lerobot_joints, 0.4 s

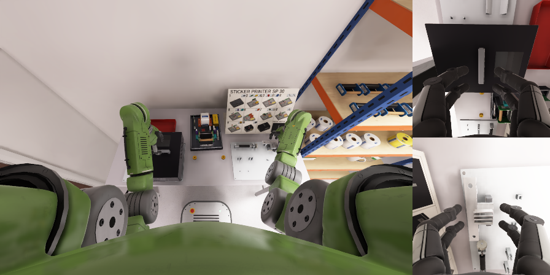R joints 30 9 33 55 140 118 -70, 495 -433 60, 0 0 -100, -100 0 0, 69, tips 19 -42 147, 18 42 147, -18 42 147, -18 -43 147. L joints 10 -38 82 69 119 149 -70, 413 253 188, 0 0 -100, 100 0 0, 46, tips 18 31 147, 18 -31 146, -18 -31 147, -18 31 146. Torso joints 845. Base. Head 0 60. Camera 100 -1 824, 50 0 -87, 0 -100 0
{"right_j1.pos": 29.6, "right_j2.pos": 9.2, "right_j3.pos": 32.8, "right_j4.pos": 54.5, "right_j5.pos": 140.0, "right_j6.pos": 118.4, "right_j7.pos": -69.8, "right_grip.pos": 54, "right_thumb_x.pos": 18.7, "right_thumb_y.pos": -42.5, "right_thumb_z.pos": 146.8, "right_index_x.pos": 18.4, "right_index_y.pos": 42.2, "right_index_z.pos": 147.1, "right_middle_x.pos": -18.4, "right_middle_y.pos": 42.3, "right_middle_z.pos": 146.6, "right_ring_x.pos": -18.4, "right_ring_y.pos": -42.5, "right_ring_z.pos": 146.9, "left_j1.pos": 9.7, "left_j2.pos": -37.8, "left_j3.pos": 82.4, "left_j4.pos": 68.5, "left_j5.pos": 119.1, "left_j6.pos": 148.9, "left_j7.pos": -70.4, "left_grip.pos": 36, "left_thumb_x.pos": 18.5, "left_thumb_y.pos": 30.7, "left_thumb_z.pos": 146.6, "left_index_x.pos": 18.4, "left_index_y.pos": -31.0, "left_index_z.pos": 146.3, "left_middle_x.pos": -18.4, "left_middle_y.pos": -31.0, "left_middle_z.pos": 146.8, "left_ring_x.pos": -18.4, "left_ring_y.pos": 30.9, "left_ring_z.pos": 146.4, "t1.pos": 844.7, "forward.pos": 0.0, "left.pos": 0.0, "turn_left.pos": 0.0, "pan.pos": 0.1, "tilt.pos": 60.0}

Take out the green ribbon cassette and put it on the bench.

{"right_j1.pos": 28.2, "right_j2.pos": 5.7, "right_j3.pos": 40.0, "right_j4.pos": 56.8, "right_j5.pos": 134.1, "right_j6.pos": 128.3, "right_j7.pos": -74.3, "right_grip.pos": 55, "right_thumb_x.pos": 18.7, "right_thumb_y.pos": -42.5, "right_thumb_z.pos": 146.8, "right_index_x.pos": 18.4, "right_index_y.pos": 42.5, "right_index_z.pos": 147.1, "right_middle_x.pos": -18.4, "right_middle_y.pos": 43.2, "right_middle_z.pos": 146.5, "right_ring_x.pos": -18.4, "right_ring_y.pos": -42.2, "right_ring_z.pos": 146.9, "left_j1.pos": 9.7, "left_j2.pos": -37.8, "left_j3.pos": 82.4, "left_j4.pos": 68.5, "left_j5.pos": 119.2, "left_j6.pos": 148.9, "left_j7.pos": -70.4, "left_grip.pos": 37, "left_thumb_x.pos": 18.5, "left_thumb_y.pos": 30.9, "left_thumb_z.pos": 146.6, "left_index_x.pos": 18.4, "left_index_y.pos": -31.9, "left_index_z.pos": 146.0, "left_middle_x.pos": -18.4, "left_middle_y.pos": -31.7, "left_middle_z.pos": 146.5, "left_ring_x.pos": -18.4, "left_ring_y.pos": 31.2, "left_ring_z.pos": 146.1, "t1.pos": 844.7, "forward.pos": -0.1, "left.pos": 0.1, "turn_left.pos": 0.0, "pan.pos": 0.1, "tilt.pos": 60.0}
